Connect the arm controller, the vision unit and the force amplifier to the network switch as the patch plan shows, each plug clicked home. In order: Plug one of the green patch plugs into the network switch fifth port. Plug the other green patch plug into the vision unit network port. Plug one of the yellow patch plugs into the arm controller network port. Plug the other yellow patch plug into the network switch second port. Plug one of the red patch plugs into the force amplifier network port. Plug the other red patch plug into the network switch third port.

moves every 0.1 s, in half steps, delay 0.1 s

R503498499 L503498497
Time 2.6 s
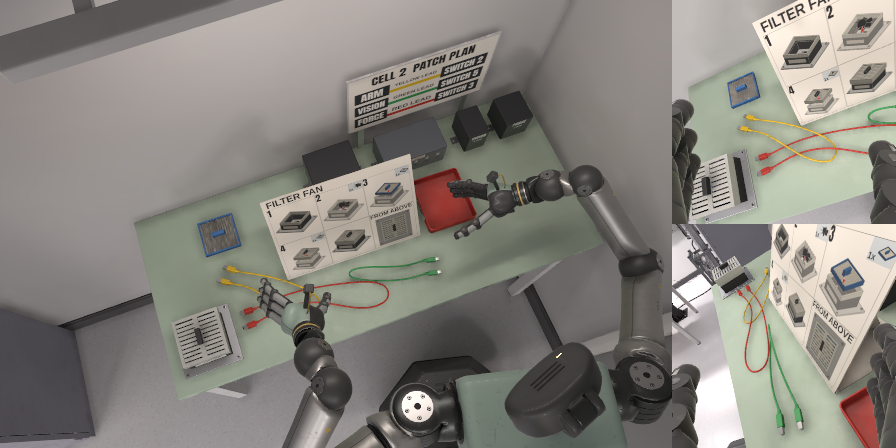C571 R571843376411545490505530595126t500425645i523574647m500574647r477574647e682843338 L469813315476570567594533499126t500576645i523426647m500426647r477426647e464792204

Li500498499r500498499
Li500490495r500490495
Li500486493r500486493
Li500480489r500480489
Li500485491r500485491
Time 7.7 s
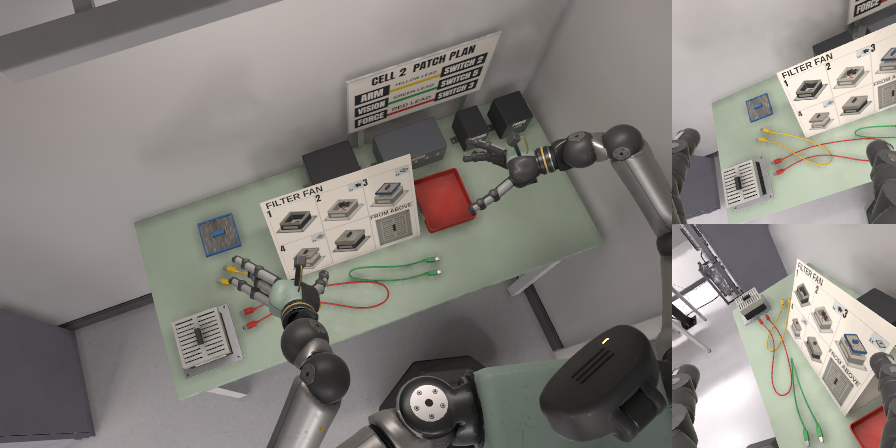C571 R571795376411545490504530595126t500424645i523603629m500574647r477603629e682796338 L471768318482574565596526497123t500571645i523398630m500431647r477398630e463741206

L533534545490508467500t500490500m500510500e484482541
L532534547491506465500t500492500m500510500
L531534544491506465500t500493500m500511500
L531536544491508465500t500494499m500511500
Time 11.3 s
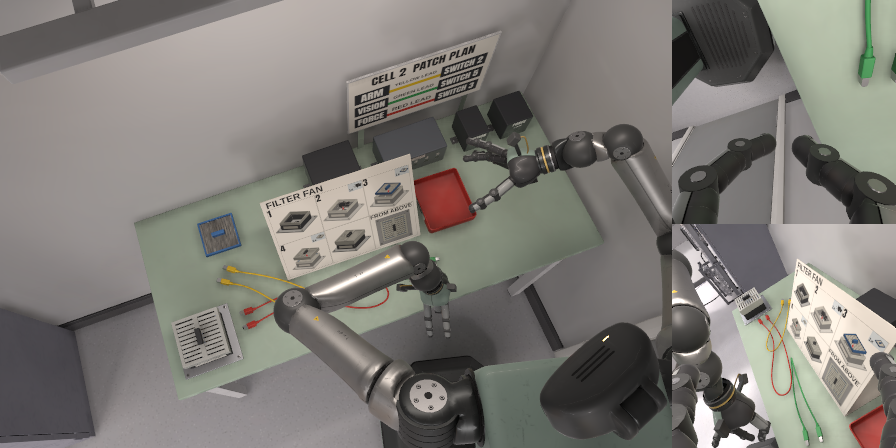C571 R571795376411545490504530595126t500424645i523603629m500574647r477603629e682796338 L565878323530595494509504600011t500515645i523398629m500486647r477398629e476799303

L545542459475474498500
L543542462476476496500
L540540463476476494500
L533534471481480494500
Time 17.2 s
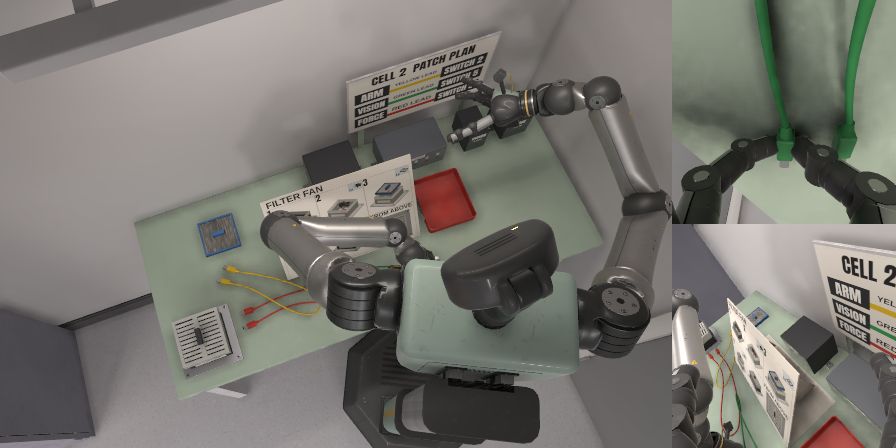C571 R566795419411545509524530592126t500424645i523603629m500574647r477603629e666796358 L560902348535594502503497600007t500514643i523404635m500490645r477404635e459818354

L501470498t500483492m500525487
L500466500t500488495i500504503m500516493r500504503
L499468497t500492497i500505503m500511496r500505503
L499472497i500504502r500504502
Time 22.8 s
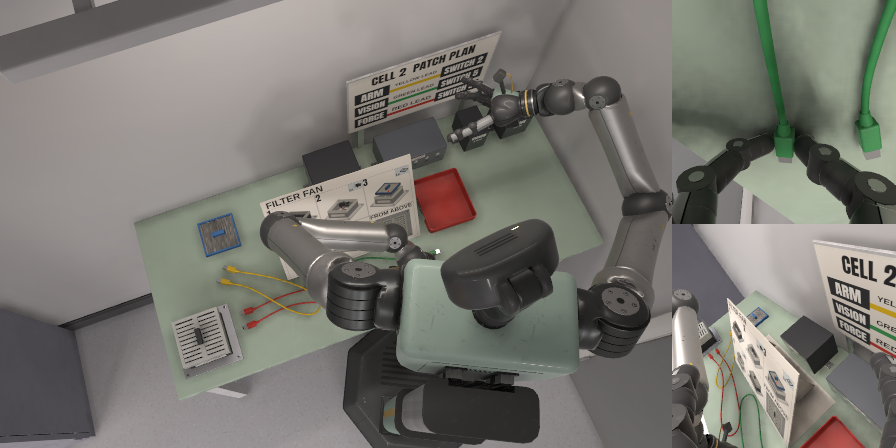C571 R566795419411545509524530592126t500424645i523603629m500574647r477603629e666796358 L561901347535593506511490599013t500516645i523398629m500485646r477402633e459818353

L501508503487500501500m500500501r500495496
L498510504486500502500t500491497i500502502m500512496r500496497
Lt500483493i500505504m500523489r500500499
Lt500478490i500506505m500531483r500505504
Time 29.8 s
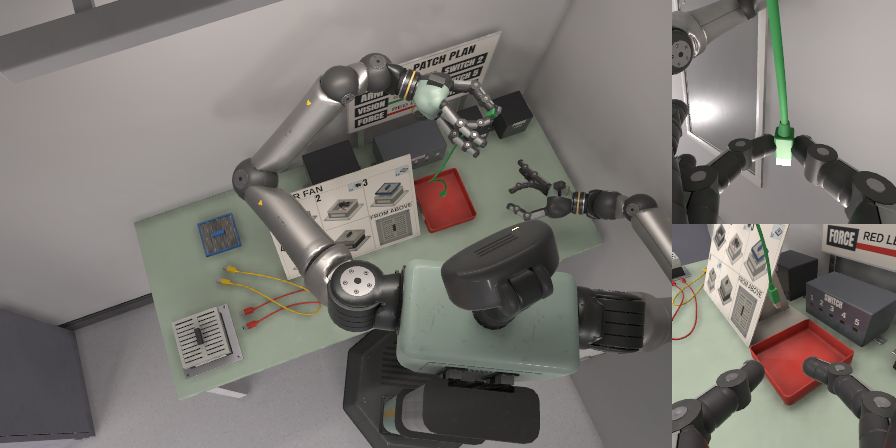C571 R612857390409534522524500597029t500476645i523598633m500522647r477598633e696807302 L570746391593511466534500594009t500514645i523422646m500487646r477423646e450778369

L499498497
hold
hold
Ri500506494r500506494
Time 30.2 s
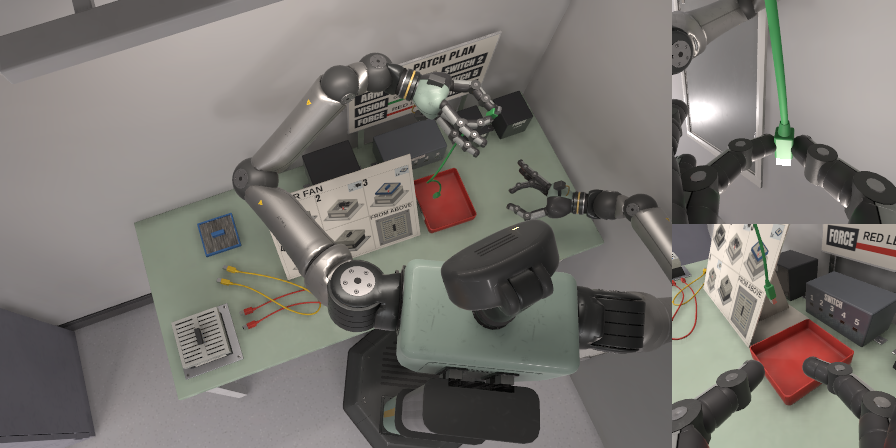C571 R612857390409534522524500597029t500476645i523598633m500522647r477598633e696807302 L570746391593511466534500594009t500514645i523422646m500487646r477423646e450778369

hold
Ri500504496r500504496
Ri500504496r500504496
hold
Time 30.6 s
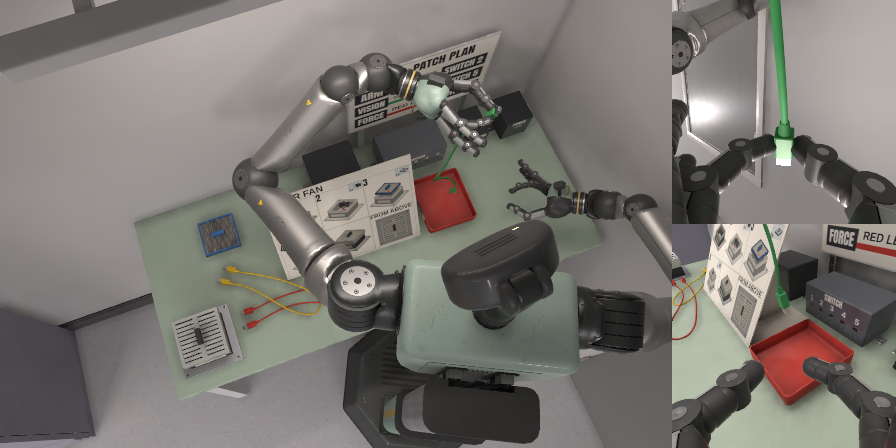C571 R612857390409534522524500597029t500476645i523598633m500522647r477598633e696807302 L570746391593511466534500594009t500514645i523422646m500487646r477423646e450778369

Ri500504496r500504496
hold
hold
hold
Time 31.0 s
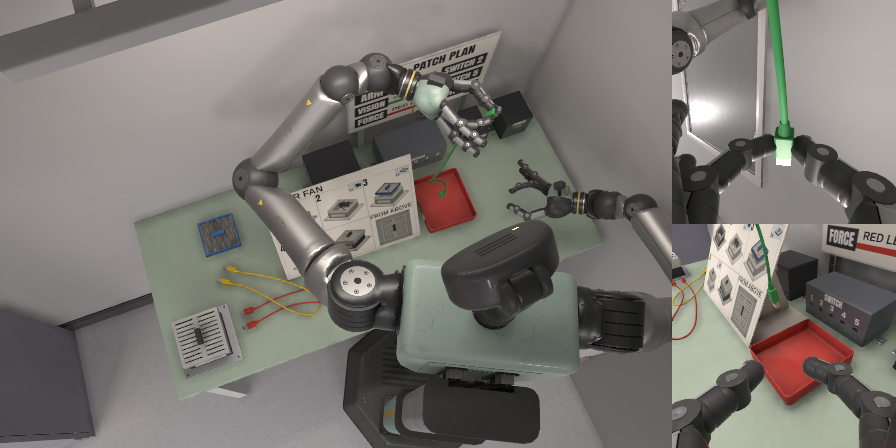C571 R612857390409534522524500597029t500476645i523598633m500522647r477598633e696807302 L570746391593511466534500594009t500514645i523422646m500487646r477423646e450778369

Ri500504496r500504496
hold
hold
hold
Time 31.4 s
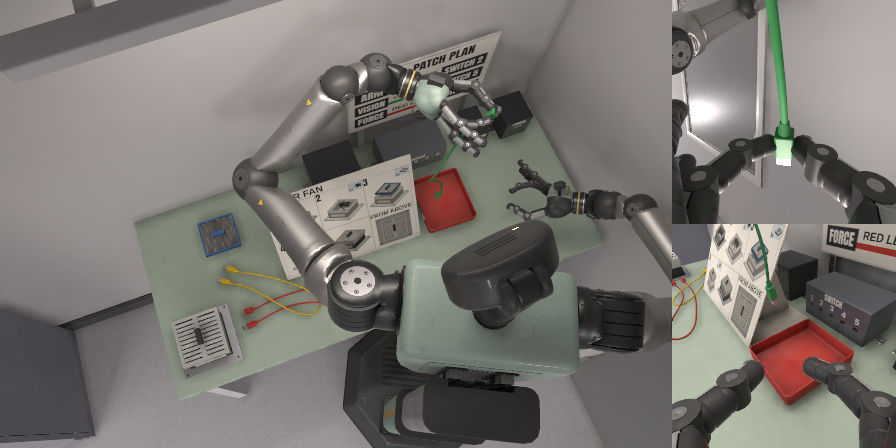C571 R612857390409534522524500597029t500476645i523598633m500522647r477598633e696807302 L570746391593511466534500594009t500514645i523422646m500487646r477423646e450778369

Ri500506494r500504496
hold
Ri500504496
Ri500504496
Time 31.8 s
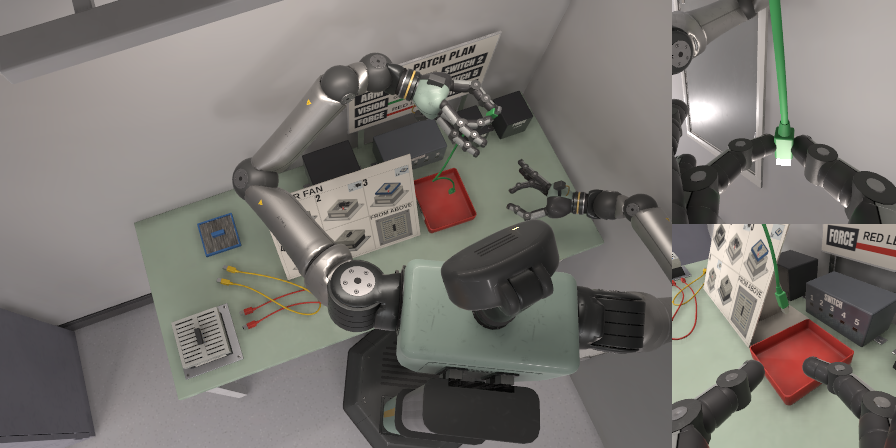C571 R612857390409534522524500597029t500476645i523599632m500522647r477598633e696807302 L570746391593511466534500594009t500514645i523422646m500487646r477423646e450778369

Rr500504496
Ri500504496
hold
hold
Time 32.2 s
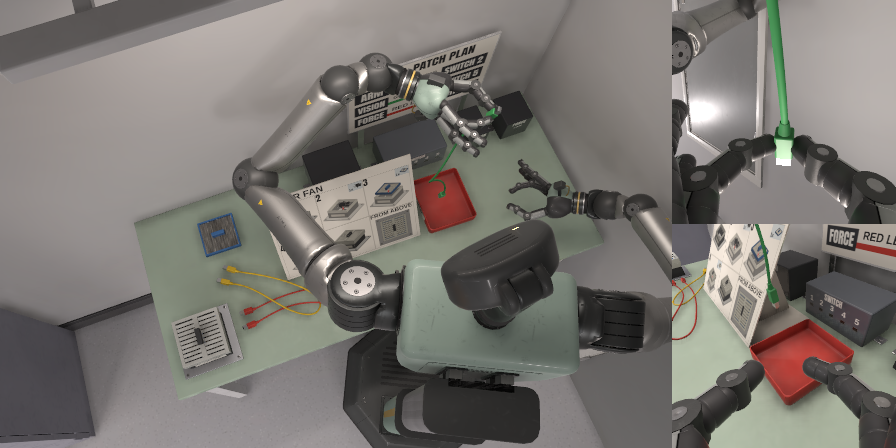C571 R612857390409534522524500597029t500476645i523598633m500522647r477597634e696807302 L570746391593511466534500594009t500514645i523422646m500487646r477423646e450778369

Rr500504496
Ri500504496
hold
hold
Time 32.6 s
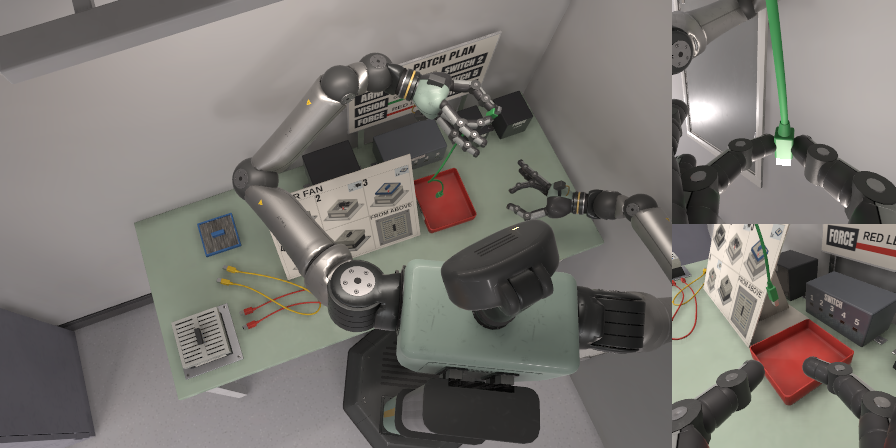C571 R612857390409534522524500597029t500476645i523598633m500522647r477597634e696807302 L570746391593511466534500594009t500514645i523422646m500487646r477423646e450778369

Rr500504497
Ri500504496
hold
Rr500504496
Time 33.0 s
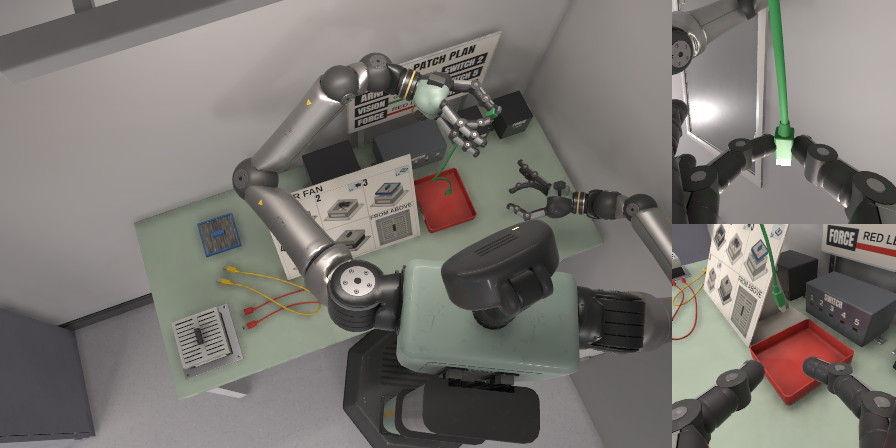C571 R612857390409534522524500597029t500476645i523598633m500522647r477599632e696807302 L570746391593511466534500594009t500514645i523422646m500487646r477423646e450778369

hold
Ri500504496r500504497
Rr500502498
Rr500503497
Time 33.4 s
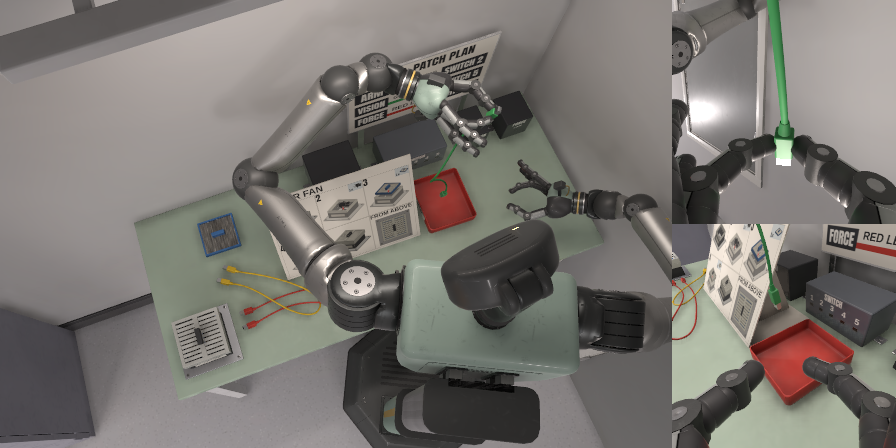C571 R612857390409534522524500597029t500476645i523597634m500522647r477601631e696807302 L570746391593511466534500594009t500514645i523422646m500487646r477423646e450778369

hold
hold
Ri500504496
hold
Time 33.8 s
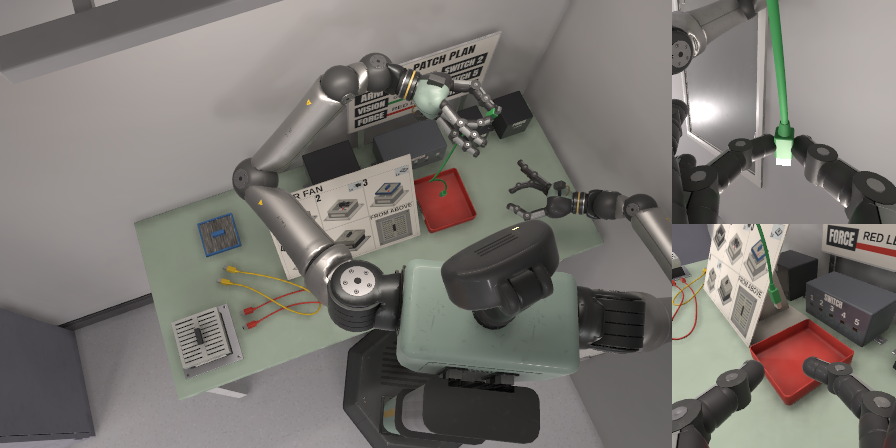C571 R612857390409534522524500597029t500476645i523597634m500522647r477602629e696807302 L570746391593511466534500594009t500514645i523422646m500487646r477423646e450778369

hold
hold
Ri500504497
hold
R497498497500502500500t500501500i500505495m500499500
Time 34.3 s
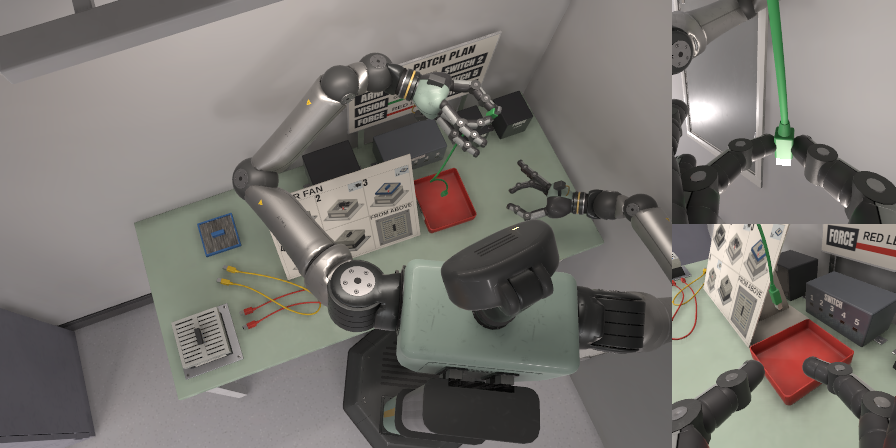C571 R612857390409534522524500597029t500476645i523598633m500522647r477602629e696807302 L570746391593511466534500594009t500514645i523422646m500487646r477423646e450778369

R481502494504514502500m500497499
R462508492505526504500t500507498i500501499m500489496r500497503
R451510487505532504500t500501500i500504497m500499500r500501500
R450508489507534503500t500504499i500503497m500494499r500498501
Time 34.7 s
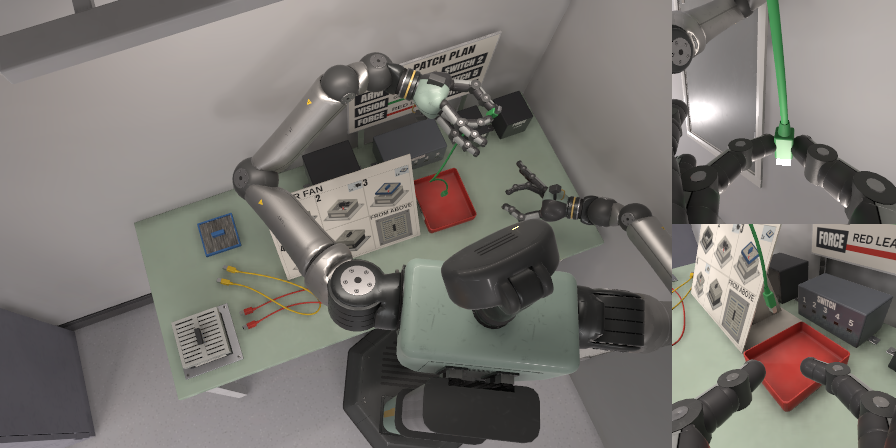C571 R607859389412532535536499593020t500479644i523598633m500516645r477602630e695811293 L570746391593511466534500594009t500514645i523422646m500487646r477423646e450778369

R450508489507536503500t500499501i500504496m500505502r500501499
R448510490507536505500r500502498
R449510491507536503500t500498501
R449510491507536503500
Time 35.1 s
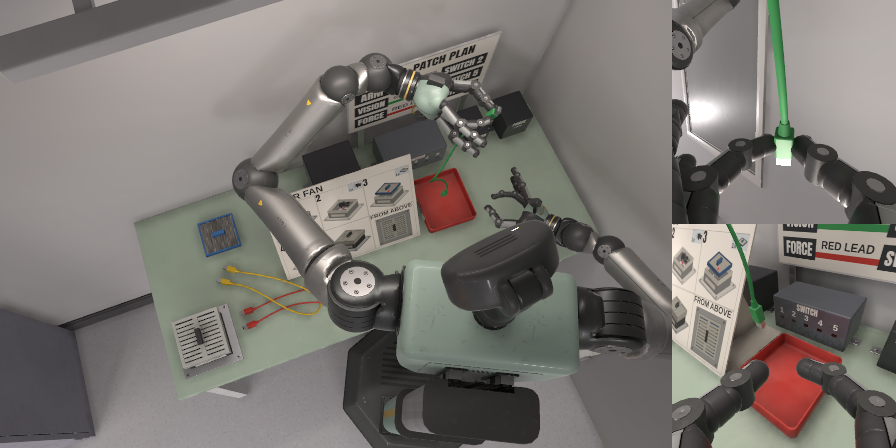C571 R596861388423528558559496581023t500479644i523602629m500519646r477600631e688820282 L570746391593511466534500594009t500514645i523422646m500487646r477423646e450778369

R450510489505536502500
R448512488506536501500
R448510490508536501500
R448510490506536501500
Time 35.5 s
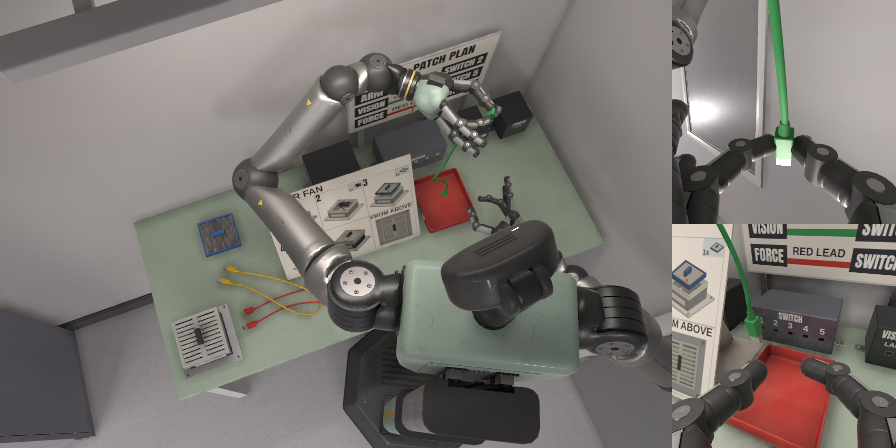C571 R586863386441524577578493562025t500478645i523603629m500520646r477601631e671833270 L570746391593511466534500594009t500514645i523422646m500487646r477423646e450778369

R449512491507536499500
R449512491507536499500
R454510490505532498500
R462508492505528498500
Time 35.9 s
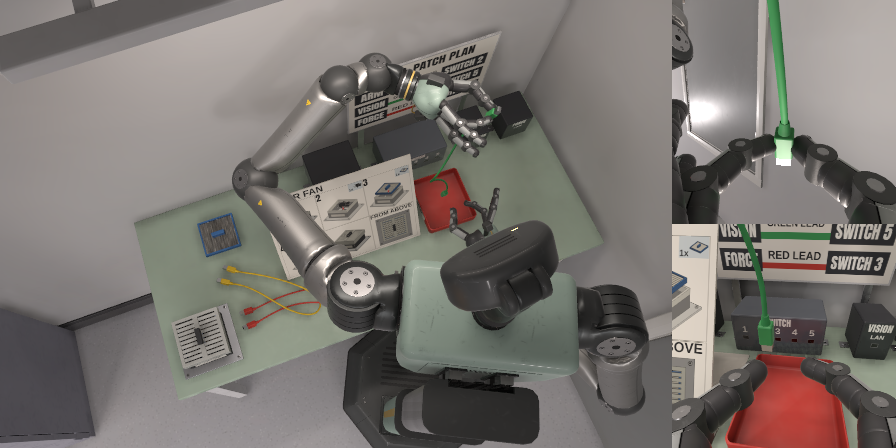C571 R575866385463519591592490539025t500478645i523603629m500520646r477601631e645842259 L570746391593511466534500594009t500514645i523422646m500487646r477423646e450778370

R478504495504516500500
hold
hold
hold
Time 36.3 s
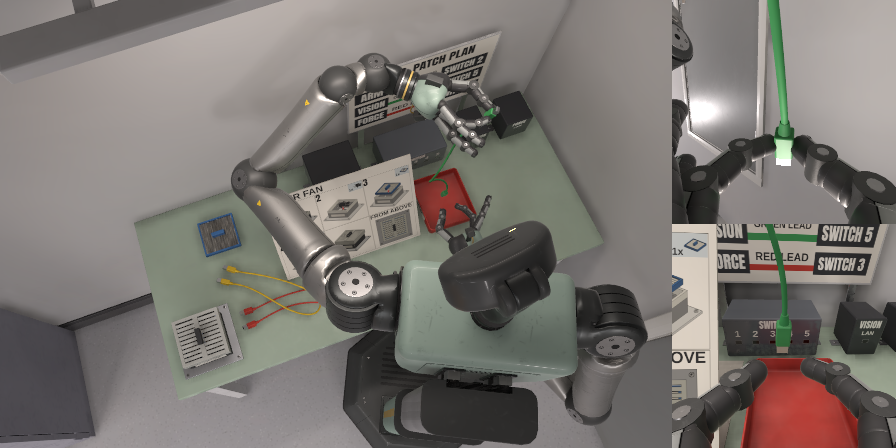C571 R571867385472518594595489530025t500478645i523603629m500520646r477601631e637843257 L569746391593511466534500594009t500514645i523422646m500487646r477423646e450778370

hold
hold
hold
hold
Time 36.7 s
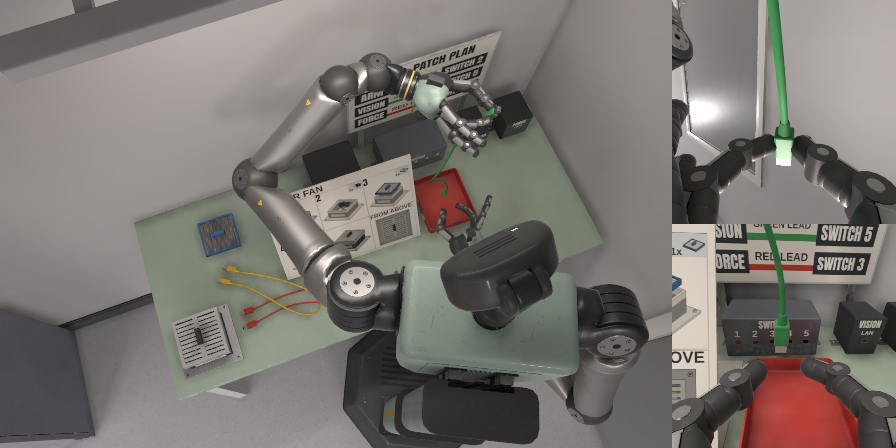C571 R571867385472518594595489530025t500478645i523603629m500520646r477601631e638843257 L570746391593511466534500594009t500514645i523422646m500487646r477423646e450778370

hold
hold
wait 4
R495494517499500502500
R488490536498498504500
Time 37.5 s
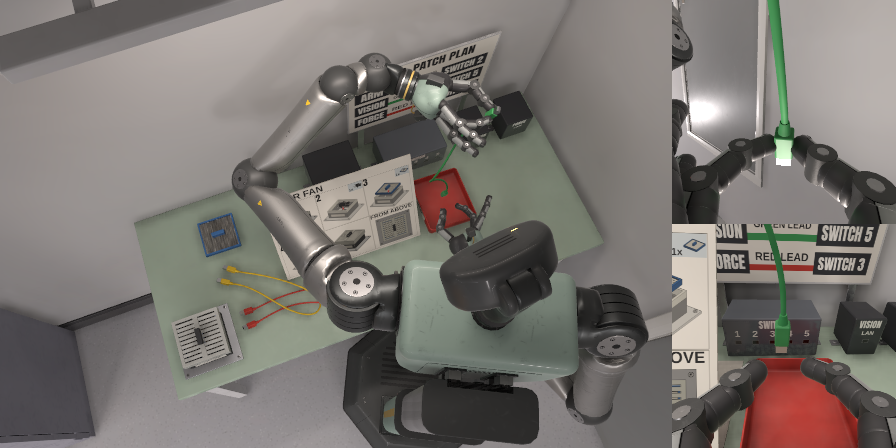C571 R570866386472518594595490530025t500478645i523603629m500520646r477601631e637844258 L570746391593511466534500594009t500514645i523422646m500487646r477423646e450778370

R487490538498498504500
R491494529
R491492525
R492492523
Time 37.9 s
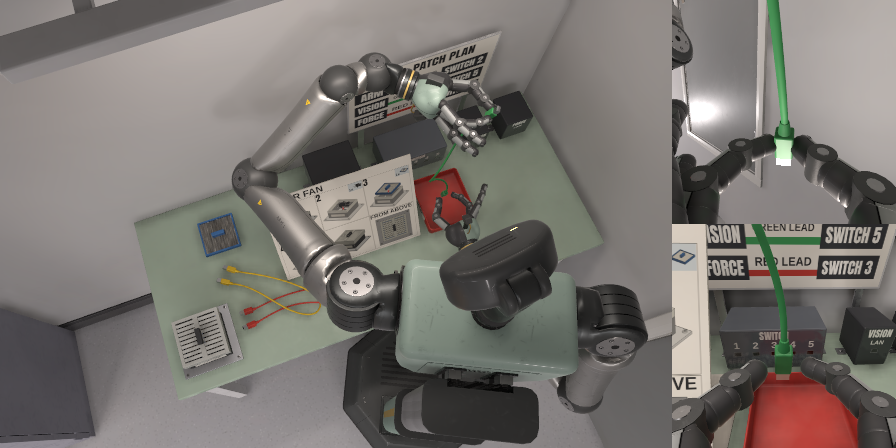C571 R568865394471518594595491531025t500478645i523603629m500520646r477601631e634846264 L570746391593511466534500594009t500514645i523422646m500487646r477423646e450778370

R496496514
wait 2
Rt500501500m500499500r500502498
Rt500505500m500495500
hold
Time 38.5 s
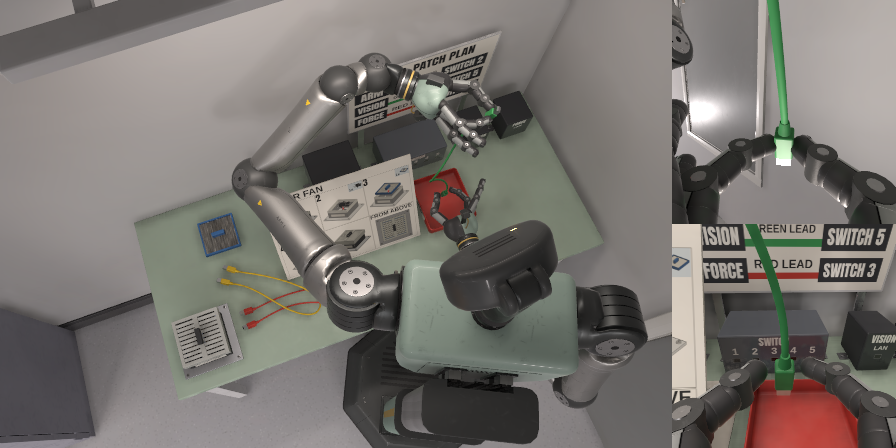C571 R567865396471518594595491531024t500478645i523603629m500520646r477601631e633847266 L570746391593511466534500594009t500514645i523422646m500487646r477423646e450778369

Rt500505500m500495500
Rt500505500m500495500
Rt500505500m500495500
Rt500505500m500495500
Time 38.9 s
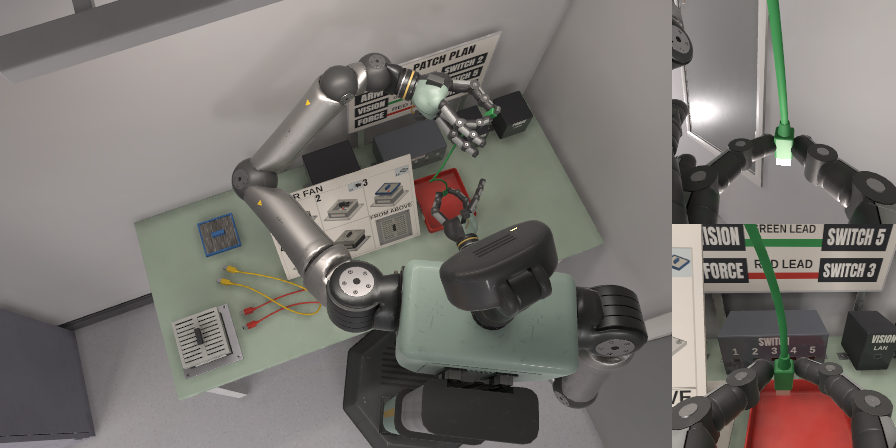C571 R567865396471518594595491531013t500484645i523603629m500514647r477600631e633847266 L570746391593511466534500594009t500514645i523422646m500487646r477423646e450778369

Rt500504498i500499501m500493497r500502498
Rt500511494i500496503m500480490r500499501
Rt500519490i500494505m500470482r500496503
Rt500520490i500494505m500469482r500494505
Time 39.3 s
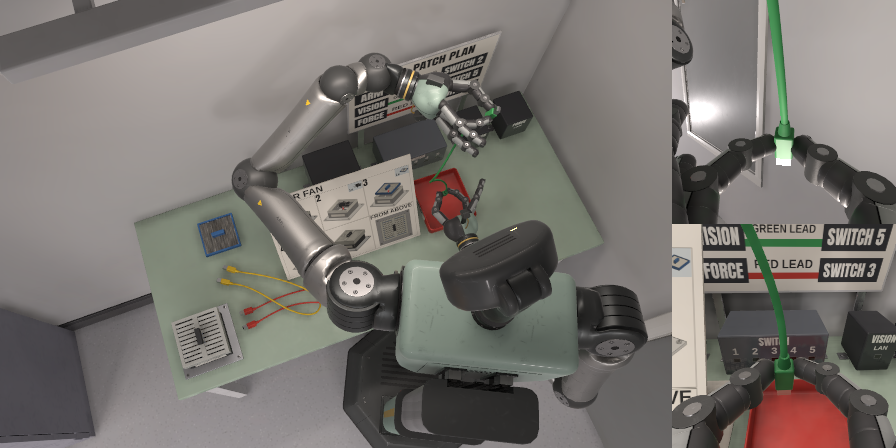C571 R567865396471518594595491531009t500486644i523600631m500512646r477599632e633847266 L570746391593511466534500594009t500514645i523422646m500487646r477423646e450778369

Rt500520490i500494505r500493505
Ri500494505r500493505
Ri500493504r500494504
Ri500493504r500494504
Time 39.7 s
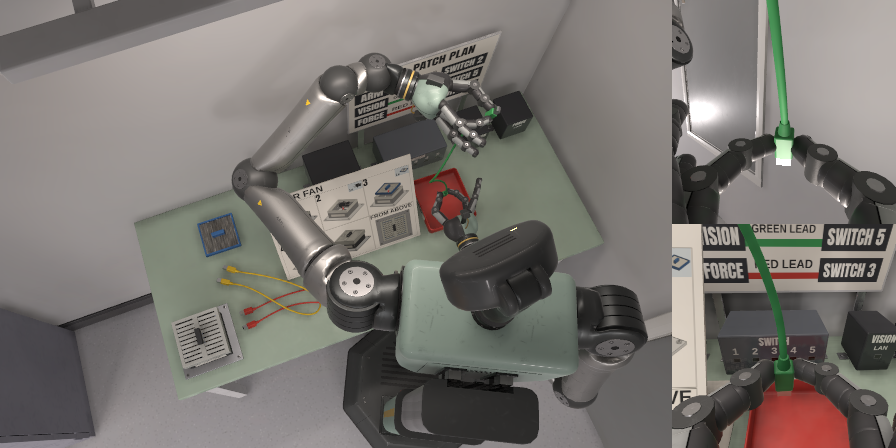C571 R567865396471518594595491531008t500486644i523593637m500512646r477591638e633847266 L570746391593511466534500594009t500514645i523422646m500487646r477423646e450778369

Ri500493504r500495503
Ri500493504r500496502
R503498497
Ri500494503r500497502
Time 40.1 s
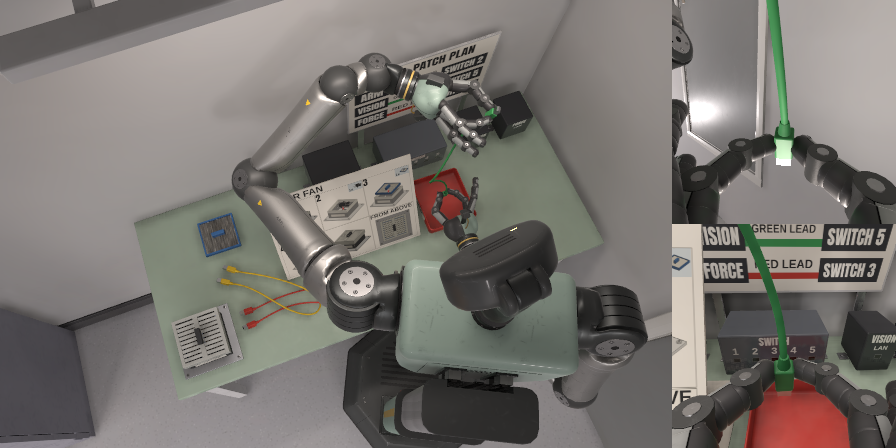C571 R567865396471518594595491531008t500486644i523584642m500512646r477585642e633847266 L570746391593511466534500594009t500514645i523422646m500487646r477423646e450778369

Ri500494503r500496502
hold
hold
Rr500498501
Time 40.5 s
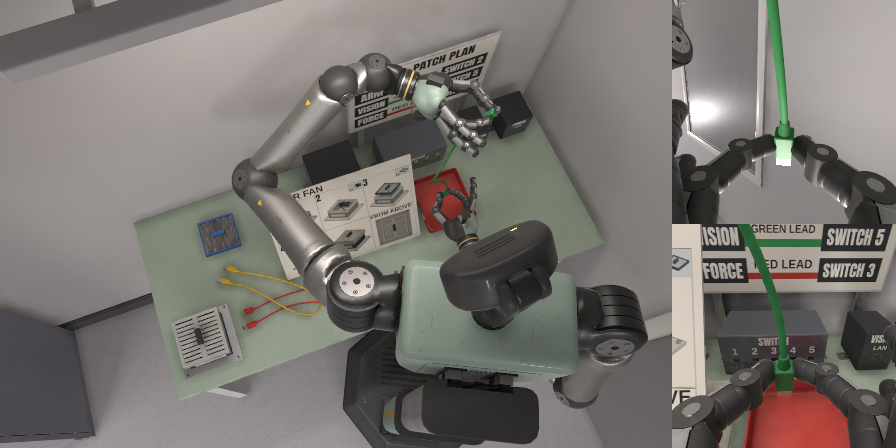C571 R567865396471518594595491531008t500486644i523578645m500512646r477581644e633847266 L570746391593511466534500594009t500514645i523422646m500487646r477423646e450778369

R505492504497494497500 L508504497502496505500
R508480517489484491500 L519512502503488517500
R512470527483476484500 L527520503503482523500
R515468531482472481500 L531522503504480526500t500490496i500499499m500515494
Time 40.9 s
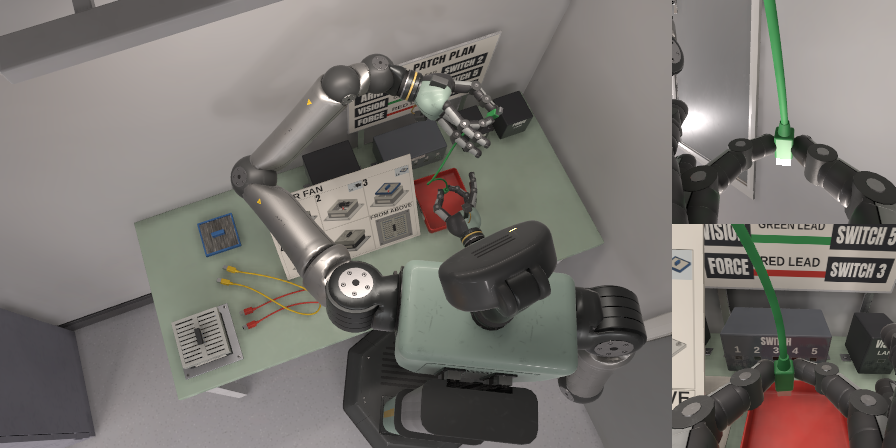C571 R568861399463527589590487541008t500486644i523578645m500512646r477580645e640847272 L572749392594521474527501596009t500514645i523422646m500487646r477423646e450774371

R514468528483472479500 L529522504503480528500t500491496m500513495
R512468527486472478500 L527520503500480529500t500489495i500500499m500516493
R509468528486472476500 L527520503500480529500t500487494m500520491
R511468529489472475500 L527520503500480529500t500485493m500523489
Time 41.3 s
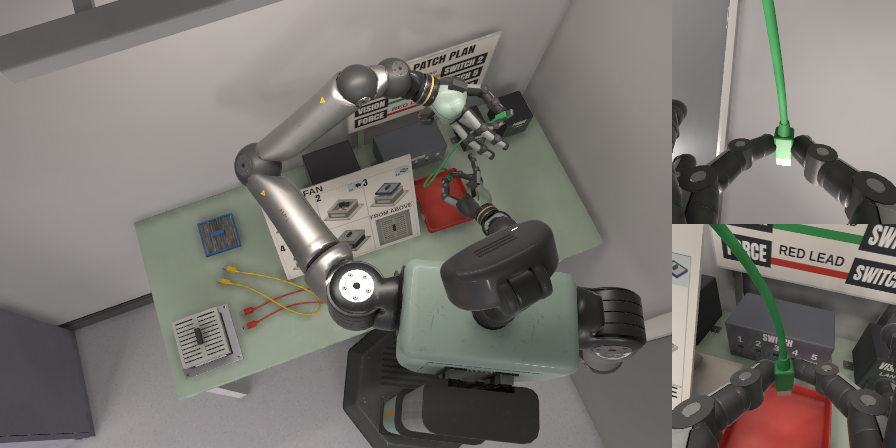C571 R571855406452544576577479560008t500486644i523578645m500512646r477579645e653845291 L578755394591541488512504599009t500514644i523422645m500487646r477423646e454765374

R511468529491474476500 L527522503499482528500t500483492m500526487
R511470529492474474500 L527522503497482527500t500484493i500500501m500524488
R515472531492472474500 L526522505495480526500t500483492m500525487
R518474534492470474500 L524524504496480524500t500485493m500522489
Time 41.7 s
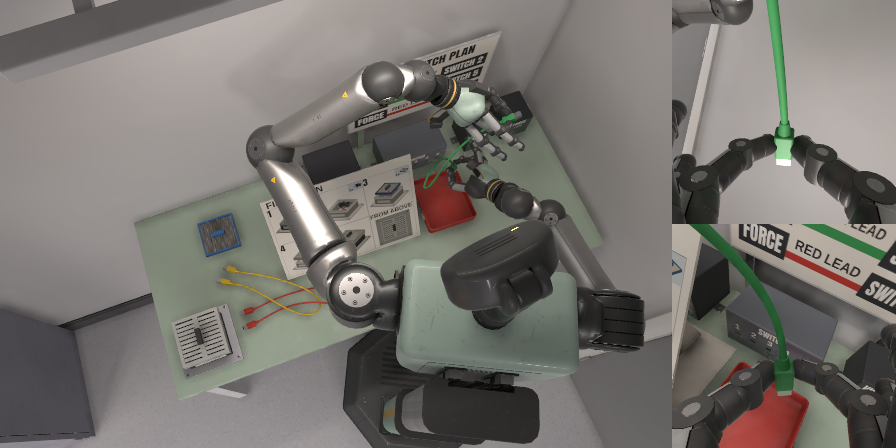C571 R574849413448557564559470575008t500486644i523578645m500512646r477579645e659839314 L584760396581558499496507600008t500514644i523422645m500488646r477423646e463756379

R523478537493470475500 L523526503496480524500t500491496i500502501m500514494r500501500e540452513
R530482542493470475500 L520526504494480524500i500501500m500513495e534444506
R539490546493470477500 L518528504496480520500t500490496m500515494e530448502
R546496549492470479500e522422584 L516530503496480518500t500491496m500513494r500499500e528454501
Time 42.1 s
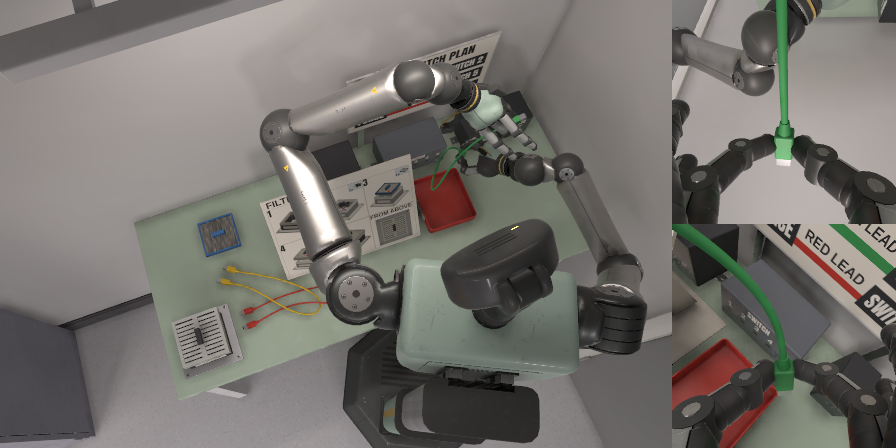C571 R580846422448569550535464587008t500486644i523578645m500512646r477579645e662827335 L588767398570571508480509598009t500514644i523423646m500487646r477424646e470745381

R556502556489468480500e533402583 L512534503495480517500e527456499
R570510564489468480500e531392579 L508540506495478517500t500490496m500515494e529460498
R571514562488470482500e516394573 L505548509495474517500t500491497m500513495e530468500
R568510554490470483500e499398567 L501558512497470516500e530470500
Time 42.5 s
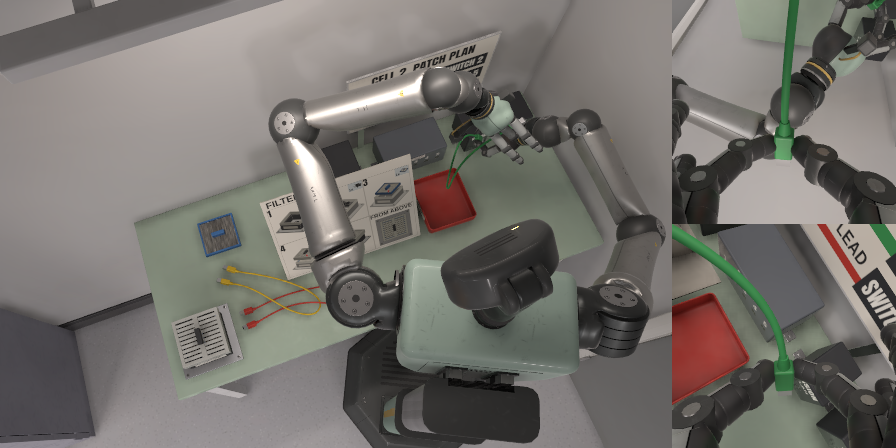C571 R595849435449580531508469595008t500486644i523578645m500512646r477579645e668805352 L590777400557580516462508592009t500514644i523423646m500487646r477423646e476736380

R557506543493470482500e483406563 L495566511500468515500e528478501
R545504531494470480500e471410560 L486572511501468513500t500490496i500499500m500515494e528496506
R537502521496468481500e463418554 L482576512501466512500t500488495m500518492r500500499e526496505
R530500516498468479500e457424547 L479580513502466510500t500491496m500514494e529492504
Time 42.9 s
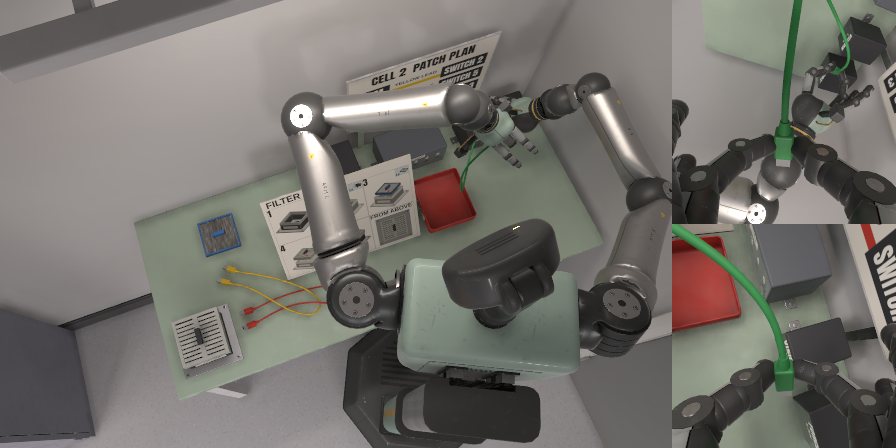C571 R606850443455588515481474595008t500486644i523578645m500512646r477579645e664786364 L587793404543586529440503580009t500514645i523422645m500487646r477423646e482733381

R526498510500468480500e454430541 L481580513502466510500t500490496m500515494e533504510
R524496506502468481500e454438534 L483580514500466509500t500488495m500518492r500499500e538518517
R519494502502468481500e456446526 L485584515499466508500t500486494m500521490e544524519
R515494496504468482500e460452522 L486586516497466507500t500491496m500513494r500501501e545510511
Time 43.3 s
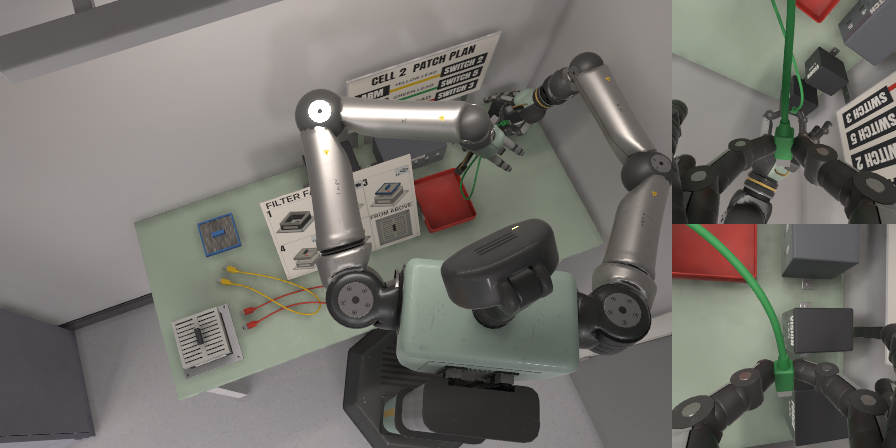C571 R612850445465594506455478587008t500486644i523578645m500512646r477579645e656772370 L583811408528588539421498562009t500514645i523422645m500487646r477422645e490735384

R513494495505468483500e467454516 L486588516496466505500r500501500e545516511
R514494493505468483500e473458512 L486586516497464503500t500489495m500516493e543536517
R514494493508468482500e476466509 L488590517493464501500t500487494m500520491r500499500e538550517
R514496493507468484500e480476506 L489590519492466499500t500485493m500523489
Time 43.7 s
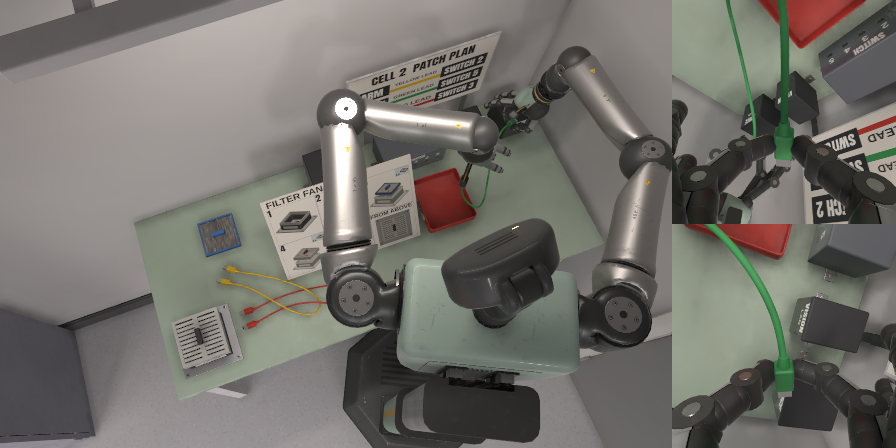C571 R615849444477597503433482572008t500486644i523578645m500512646r477579645e652763372 L580831412515590542408498539009t500514644i523422645m500487646r477423645e500741387

R514496493509468484500 L491590520493466497500t500486494m500521490
R514494493509468484500 L492590518493464495500t500489495m500518492r500501500
R514492493511468485500 L490590517492464494500t500487494m500520491
R513494490512466488500 L491590516493466495500t500485493m500523489e519564506
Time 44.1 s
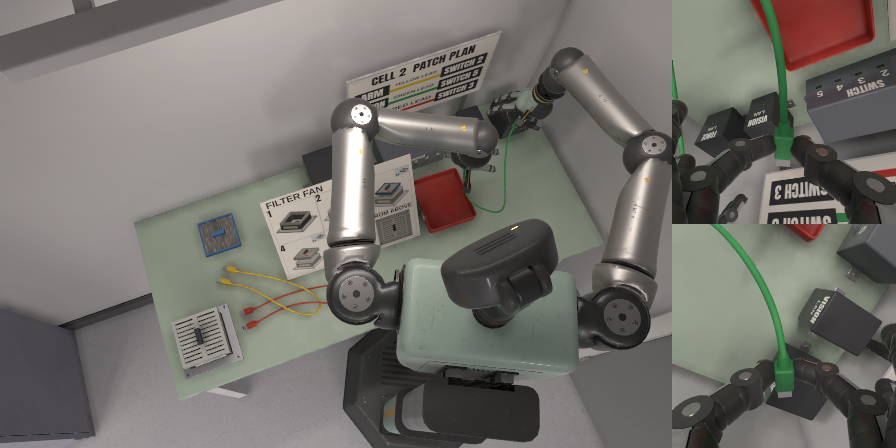C571 R619849444487599505416486552008t500486644i523578645m500512646r477579645e653759372 L578851417507592539401503513009t500514644i523422645m500487646r477423645e505756389

R515496491512468488500 L490590517493466495500t500483492m500526487e523560503
R516494494514468489500 L492590518494466493500t500481491m500528485e518570499
R514496493514468489500 L489590519494468493500t500480490m500530484e512576497
R516492494516468489500 L491582520496472494500e511568494
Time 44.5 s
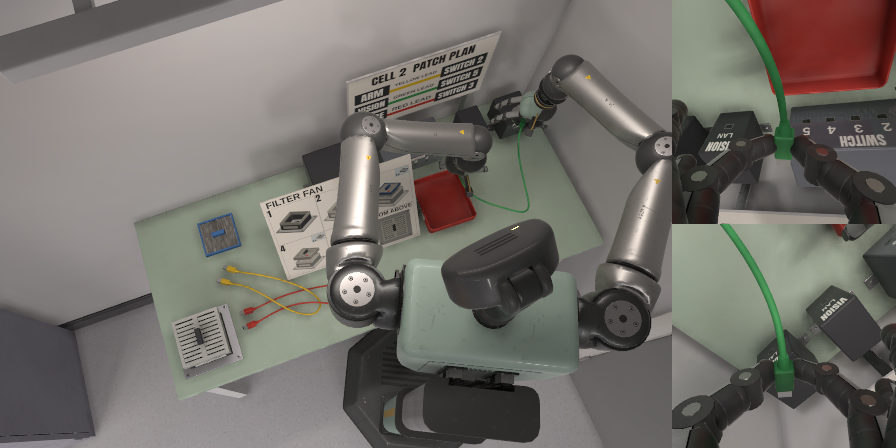C571 R623848443494599513405490528008t500486644i523578645m500512646r477579645e658755369 L576871422502593536401507487008t500514644i523422645m500488646r477423645e508770389

R514494493515466491500 L490576517497478497500
R515496491514468493500 L491568516499488497500
R517494492516468494500e538508479 L491558516
R517494492518468495500e542506475 L492548512
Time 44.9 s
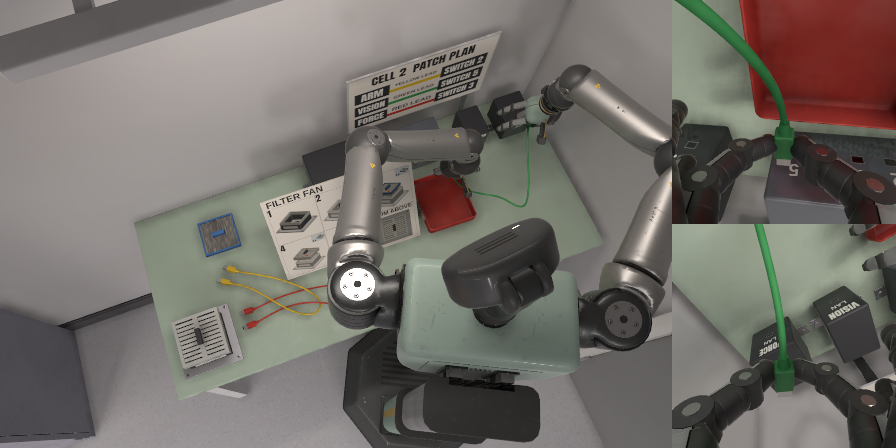C571 R626847442495597523400494502008t500486644i523578645m500512646r477579645e666754365 L574887426500594535403508476008t500514644i523422645m500488646r477423645e511781388

R517496492517466497500e540504474 L495532507t500482491m500526486
R516494494517466497500e538502473 L497514503t500484493m500523489
R514494493518468499500e539504471 Lt500491496i500501500m500514494r500501501
R516494494518468499500e537504471 Lt500492497m500513495
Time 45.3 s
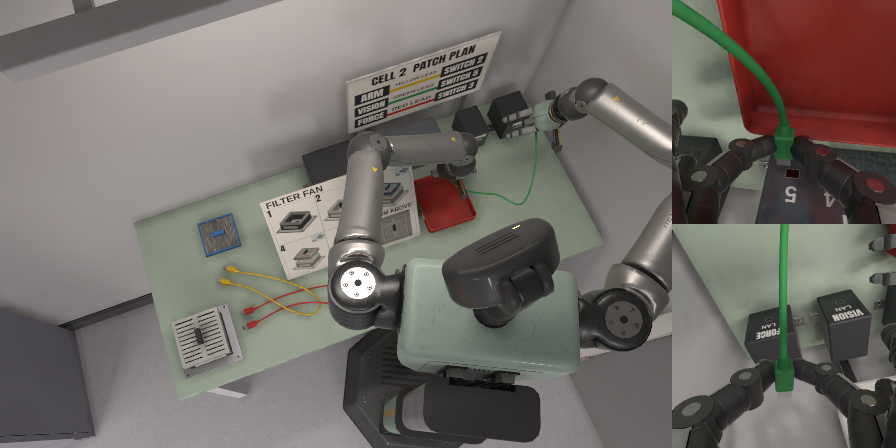C571 R630846441490594534403498477008t500486644i523578645m500512646r477579645e676754358 L574892427500594535403509476009t500514644i523422646m500487646r477423645e512784387

R513496495513474499500e528502475 Lr500501500
R504496495 Lr500499500
R499498497502498501500
hold
